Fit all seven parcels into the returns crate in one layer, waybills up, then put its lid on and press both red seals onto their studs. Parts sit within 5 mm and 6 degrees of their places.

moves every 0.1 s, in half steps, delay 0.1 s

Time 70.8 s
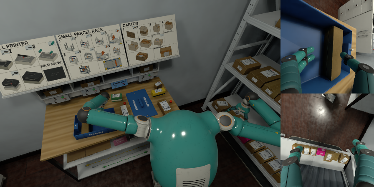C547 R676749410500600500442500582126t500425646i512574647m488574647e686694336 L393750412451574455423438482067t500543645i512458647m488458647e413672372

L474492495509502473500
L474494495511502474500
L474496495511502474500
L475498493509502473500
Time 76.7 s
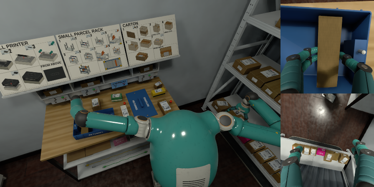C547 R676749410500600500442500582126t500425646i512574647m488574647e686694336 L379754409504597475402499479050t500537645i512471646m488471646e413669365

L506490499495500513500
L508492499494500519500
L512496502496500522500
L512496502496500522500
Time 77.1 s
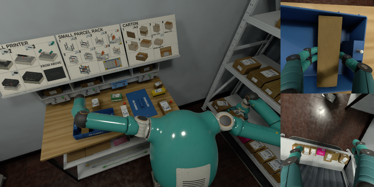C547 R676749410500600500442500582126t500425646i512574647m488574647e686694336 L380753409492596472403486479050t500537645i512471646m488471647e413668363

L511496504496500522500
L511496504494500521500
L512498502494500523500
L512498502494500523500
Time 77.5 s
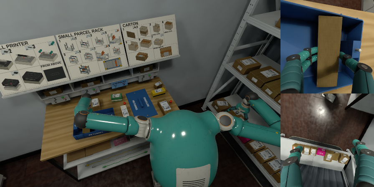C547 R676749410500600500442500582126t500425646i512574647m488574647e686694336 L382752409477592469407470480050t500537645i512470646m488470647e414667362

L511500504496500522500
L514500503496500522500
L514500503494500521500
L513500505494500521500
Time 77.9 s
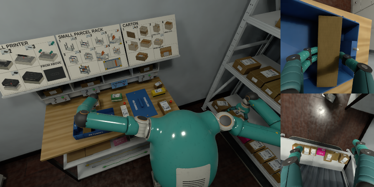C547 R676749410500600500442500582126t500425646i512574647m488574647e686694336 L384752410462586466413454481050t500537645i512470646m488470647e413667363

L513502505496500524500
L512502502496500524500
L512502502494500523500
L512502502494500521500
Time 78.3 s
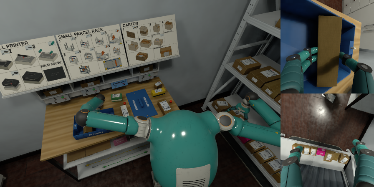C547 R676749410500600500442500582126t500425646i512574647m488574647e686694336 L387752411448577463422439483050t500537645i512470646m488470647e413670367

L511502504494500521500
L512502502494500523500
L512504502496500524500
L512504502496500522500
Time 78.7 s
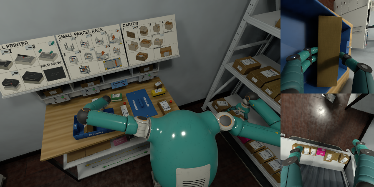C547 R676749410500600500442500582126t500425646i512574647m488574647e686694336 L389753411436566460434427486050t500537645i512470646m488470647e412674372

L512504500494500521500e502516533
L510504500494500519500
L509502504497500516500
L506504501498500512500
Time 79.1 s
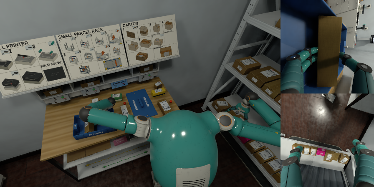C547 R676749410500600500442500582126t500425646i512574647m488574647e686694336 L391753411427554459445417488050t500537645i512470646m488470647e412677378

L504502501498500510500
hold
hold
L500500500
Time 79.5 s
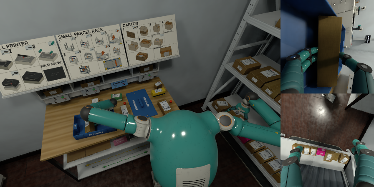C547 R676749410500600500442500582126t500425646i512574647m488574647e686694336 L392754411424550458450414489050t500537645i512470646m488470647e413679381

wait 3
L498500500
hold
L498500502
L498502502
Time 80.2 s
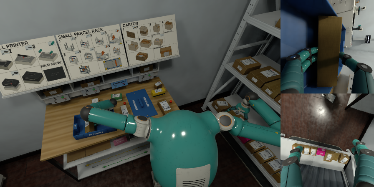C547 R676749410500600500442500582126t500425646i512574647m488574647e686694336 L391754411424550458450414489050t500537645i512470646m488470647e413680381

L498504502
L500504500
L500504498
L500504498
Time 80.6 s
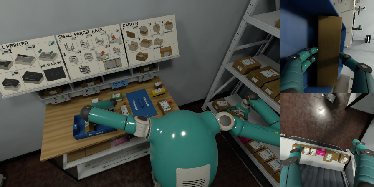C547 R676749410500600500442500582126t500425646i512574647m488574647e686694336 L391755412424550458450414489050t500537645i512471646m488470647e413680381

L500500500
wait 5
L500496498t500476494i500518495m500519494
L500494498t500491499i500507499m500507499
L500492500t500501500i500499500m500499500
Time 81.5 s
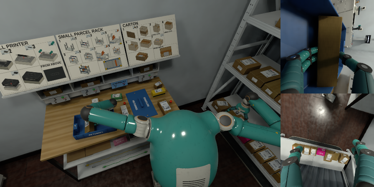C547 R676749410500600500442500582126t500425646i512574647m488574647e686694336 L391755412424550458450414489050t500537645i512470646m488470647e413680381

L502492502t500502500i500498500m500498500
L504494503t500503500i500498500m500498500
L506496501t500503500i500498500m500498500
L508498501500502500500
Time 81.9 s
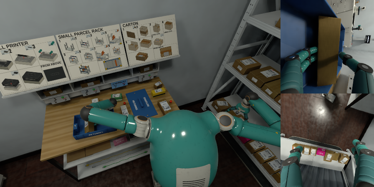C547 R676749410500600500442500582126t500425646i512574647m488574647e686694336 L391753412424550458450414489056t500540645i512467647m488467647e413679381

L508498501t500501500i500498500m500498500
L508500501t500498500i500496500m500496500
L508500501t500497500
L508500501
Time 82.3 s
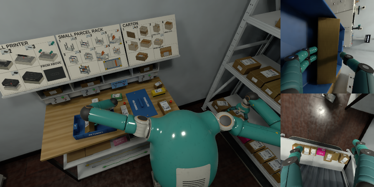C547 R676749410500600500442500582126t500425646i512574647m488574647e686694336 L393753412424550459450414489059t500541645i512465647m488465647e413679381

L508500501
L507500503
L507500503
L508502501
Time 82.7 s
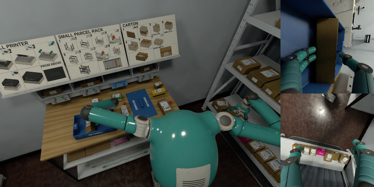C547 R676749410500600500442500582126t500425646i512574647m488574647e686694336 L394753412424550459450414489060t500539645i512463647m488462647e413680382

L508502501
L508500501
L508500501
L508500501
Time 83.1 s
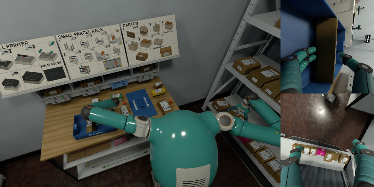C547 R676749410500600500442500582126t500425646i512574647m488574647e686694336 L396753413424550459450414489060t500539645i512463647m488462647e413680383

L508500501
hold
L502500502
hold
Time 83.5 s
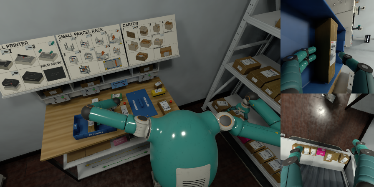C547 R676749410500600500442500582126t500425646i512574647m488574647e686694336 L398753413424550459450414489060t500539645i512463647m488462647e413681383

L500500500
Lt500504501i500495500m500496500
L498496500501500496500
L496492499501500492500t500504500
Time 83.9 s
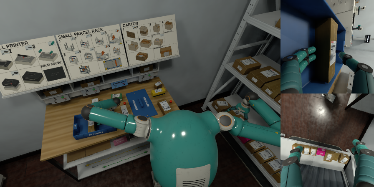C547 R676749410500600500442500582126t500425646i512574647m488574647e686694336 L398753413424550459449414489063t500541646i512461647m488461647e413681383

L496488499505500487500
L496488497506500481500
L491490496507502475500
L487494495507502471500
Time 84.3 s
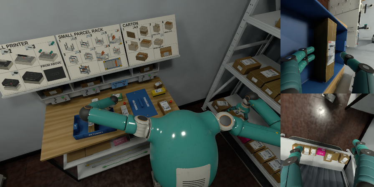C547 R676749410500600500442500582126t500425646i512574647m488574647e686694336 L397751413430560461440421487068t500543645i512458647m488458647e413677379

L485496495510500469500
L484496497510500469500
L484496497510502469500
L485498495508502469500
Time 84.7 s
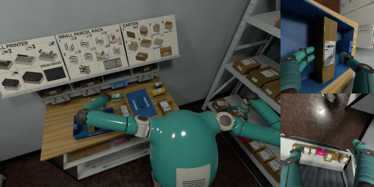C547 R676749410500600500442500582126t500425646i512574647m488574647e686694336 L394750412446576465424438483068t500544645i512458647m488458647e413671369

L487500495510502469500
L489504496510502469500
L491506496510500469500
L491506496508500469500
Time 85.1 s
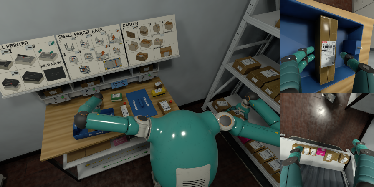C547 R676749410500600500442500582126t500425646i512574647m488574647e686694336 L392751411464589471411458481068t500544645i512458647m488458647e414667361

L491508496508502469500
L491510496510502469500
L491510496510500469500
L493512497509500471500
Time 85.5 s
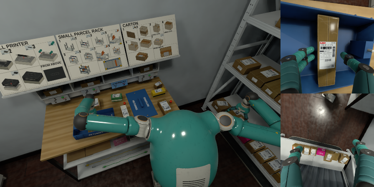C547 R676749410500600500442500582126t500425646i512574647m488574647e686694336 L390753411486596477404481479068t500544645i512458647m488458647e414665358

L494512497506502477500
L496514497505502485500
L500512500504500489500
L502508500503500493500
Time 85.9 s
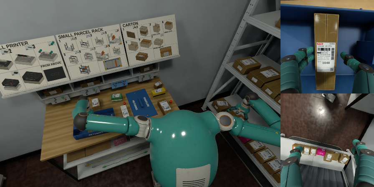C547 R676749410500600500442500582126t500425646i512574647m488574647e686694336 L389756411501598482402497480068t500544645i512458647m488458647e414666358

L500504500501500496500
hold
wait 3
L502502500
hold
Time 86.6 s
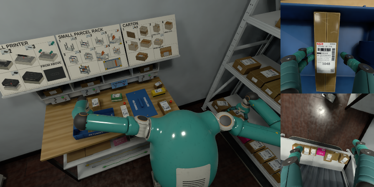C547 R676749410500600500442500582126t500425646i512574647m488574647e686694336 L390757411503598482402500480068t500544645i512458647m488458647e414666359

L504502503
L506502503
L506504503
L506504503
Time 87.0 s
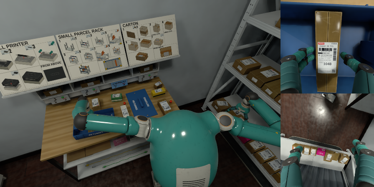C547 R676749410500600500442500582126t500425646i512574647m488574647e686694336 L390757411503598482402500480068t500544645i512458647m488458647e414666359

L506504503
L506502503
L506502503
L506502503
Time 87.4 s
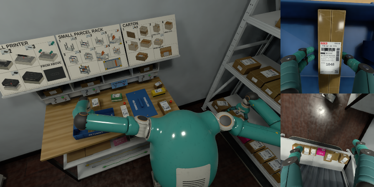C547 R676749410500600500442500582126t500425646i512574647m488574647e686694336 L392758412503598482402500480068t500544645i512458647m488458647e414666360

L506502503
L504500503
hold
L502498500
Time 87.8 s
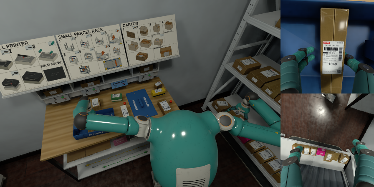C547 R676749410500600500442500582126t500425646i512574647m488574647e686694336 L393758412503598482402500480068t500544645i512458647m488458647e414667360

hold
hold
hold
L497500504
L494500509t500499500
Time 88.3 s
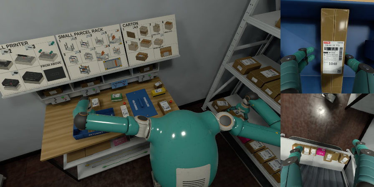C547 R676749410500600500442500582126t500425646i512574647m488574647e686694336 L393758412503598482402500480069t500544645i512458647m488458647e414666360

L495500515
L497500516
L498500510
L501500506
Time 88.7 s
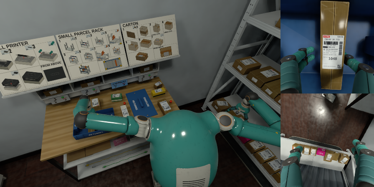C547 R676749410500600500442500582126t500425646i512574647m488574647e686694336 L392758415503598482402500480068t500543645i512458647m488458647e413668362

L504500503
hold
L502500500
hold
hold
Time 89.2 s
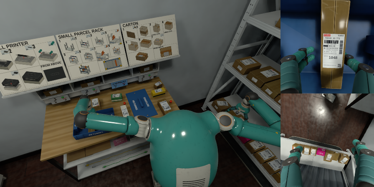C547 R676749410500600500442500582126t500425646i512574647m488574647e686694336 L392758416503598483402500480068t500543645i512458647m488458647e413668362

L496500499
L490498498
L488490498
L490480498
L494468499
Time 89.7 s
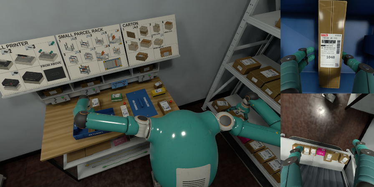C547 R676749410500600500442500582126t500425646i512574647m488574647e686694336 L391757415503598482402500480068t500543645i512458647m488458647e413668362

L498456500
L500440502
L502432502e502498480
L502454502e501500486
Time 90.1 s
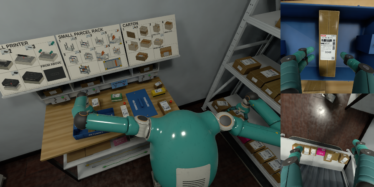C547 R676749410500600500442500582126t500425646i512574647m488574647e686694336 L390748415503598483402500480068t500543645i512458647m488458647e414666360

L502484500
hold
hold
L511496504500504500500t500497500i500503500m500503500
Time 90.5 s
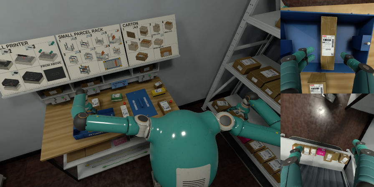C547 R676749410500600500442500582126t500425646i512574647m488574647e686694336 L390742415503598483402500479068t500543645i512458647m488458647e414666358

L525490507500506500500t500493500i500505500m500505500
L539484509500510500500t500497500i500503500m500502500
L551480511500514500500t500491499i500507499m500507499
L568478517500518500500t500501500i500499500m500499500
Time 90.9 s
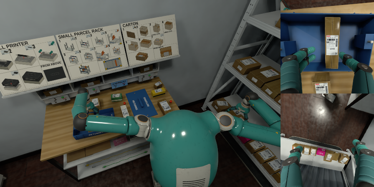C547 R676749410500600500442500582126t500425646i512574647m488574647e686694336 L395740417502598482401500484060t500539645i512461647m488462647e414665357

L580478521500522498500
L584484528500524500500i500497500m500497500
L585494536500526500500i500499500
L584500538500526500500t500501500
